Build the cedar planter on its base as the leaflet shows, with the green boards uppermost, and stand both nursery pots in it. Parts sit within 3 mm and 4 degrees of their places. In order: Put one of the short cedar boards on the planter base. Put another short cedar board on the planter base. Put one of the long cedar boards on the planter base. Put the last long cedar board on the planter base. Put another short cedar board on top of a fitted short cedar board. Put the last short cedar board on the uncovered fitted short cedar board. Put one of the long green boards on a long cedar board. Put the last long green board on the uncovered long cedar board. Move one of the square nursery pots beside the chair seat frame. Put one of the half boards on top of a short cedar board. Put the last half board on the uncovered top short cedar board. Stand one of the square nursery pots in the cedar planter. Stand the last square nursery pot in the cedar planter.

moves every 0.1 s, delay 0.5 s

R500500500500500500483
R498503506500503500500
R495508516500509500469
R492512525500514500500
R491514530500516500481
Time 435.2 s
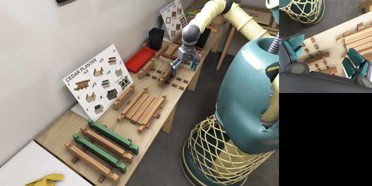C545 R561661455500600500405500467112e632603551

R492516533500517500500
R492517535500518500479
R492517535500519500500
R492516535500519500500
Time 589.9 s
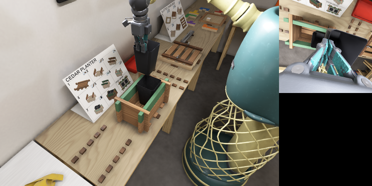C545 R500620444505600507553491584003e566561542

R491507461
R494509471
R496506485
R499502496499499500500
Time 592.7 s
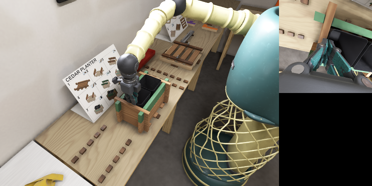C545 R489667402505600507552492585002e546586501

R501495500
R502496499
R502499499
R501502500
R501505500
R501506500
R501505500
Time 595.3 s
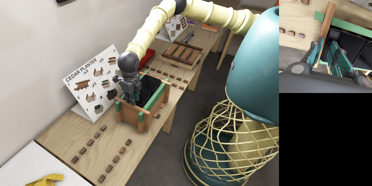C545 R490662402504600507552492585024e546583501

R534480516500500499505
R528484514
R521488511
R511494506
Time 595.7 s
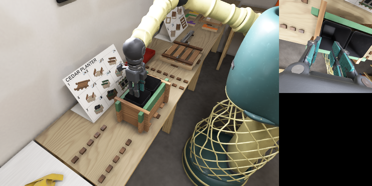C545 R499648407504600507552493585041e550573509

hold
hold
hold
hold
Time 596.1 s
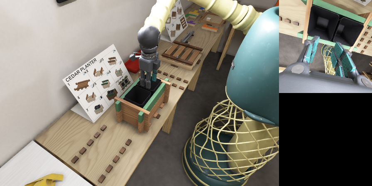C545 R511641413504600506552493585046e555566519

R501499500
hold
R500500500
hold
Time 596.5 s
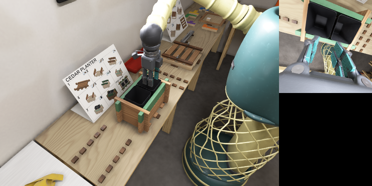C545 R512641413504600506552492585046e555566519

hold
R499501500
R491505495
R481510489500500500485
R471516484
R466521481e487521472
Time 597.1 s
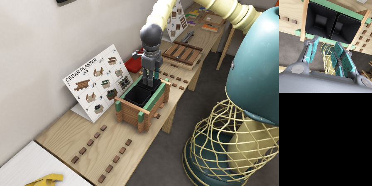C545 R512641413505600506552492585046e555566519

R465525482501500501500e487524471
R467526485
R475522489
R484516493
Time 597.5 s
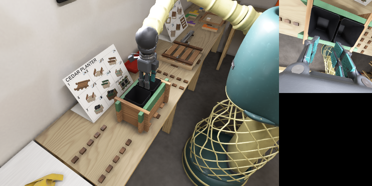C545 R506644410505600506552492585040e554568516

R492509497
hold
hold
hold
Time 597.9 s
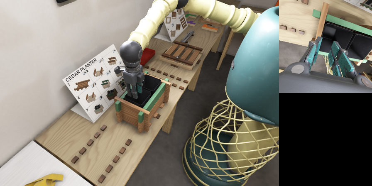C545 R490655403505600508552491585031e547580501

R503507501
R504515502
R503518501
R501516500
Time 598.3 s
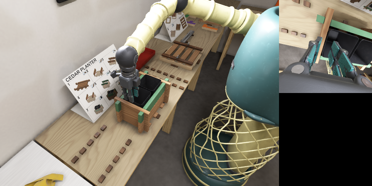C545 R488658402504600507552491585031e547581500

R501513500
R501509500
R501505500
hold
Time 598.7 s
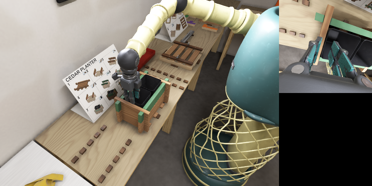C545 R489663402504600507552492585031e546583501

hold
R500499500500500500469
hold
hold
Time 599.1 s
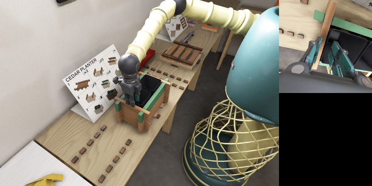C545 R490667402504600507552491585031e546585501

hold
hold
hold
hold
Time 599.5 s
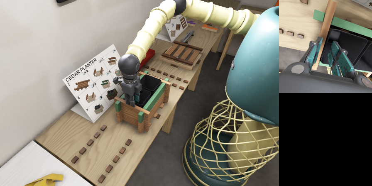C545 R490667402504600507552492585021e546585501

R501498500
R501497501
R501497502
R502498503
R501501502
R500503500
hold
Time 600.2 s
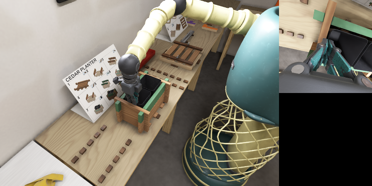C545 R490667402504600507552492585002e546585501

hold
hold
R500501501
R500501500500500500518
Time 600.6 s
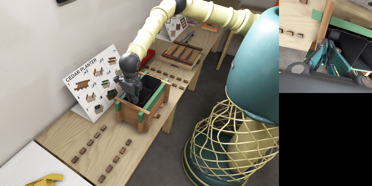C545 R490667404504600507552492585002e546585502

R500501500
hold
hold
R500498500
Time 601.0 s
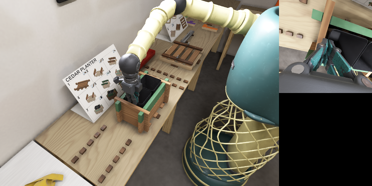C545 R490667403504600507552492585002e546585502

R500487500
R502475501500500500510
R507465503499500501500
R514459505497500501522
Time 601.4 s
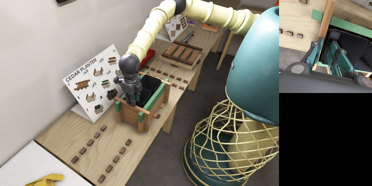C545 R490668403504600507552492585024e546585502

R521460510497500502500
R528465515497500502500
R533471516497500501500
R533478516497500501500
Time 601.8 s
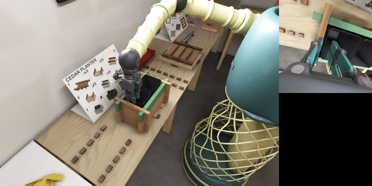C545 R491660404504600507552492585030e547582502

R527487513e510491525
R519495510e505498515
R510500504
hold
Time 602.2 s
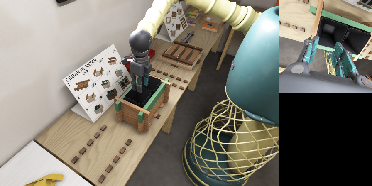C545 R503642410500600502552499585047e553569517

hold
R500500500
hold
hold
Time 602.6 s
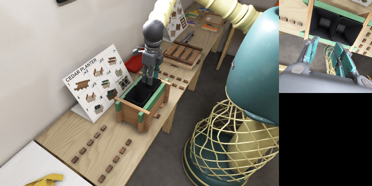C545 R511639414499600500552501585047e556566524

hold
hold
hold
hold
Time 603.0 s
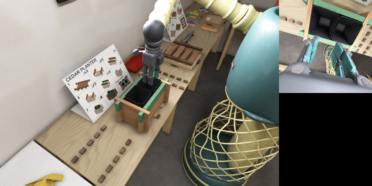C545 R512639414500600500552500585047e556566525

hold
hold
hold
hold
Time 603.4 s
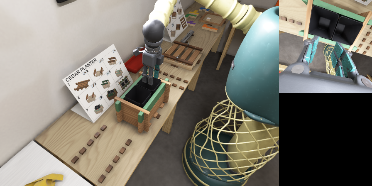C545 R512639414500600500552500585047e556566525

hold
hold
hold
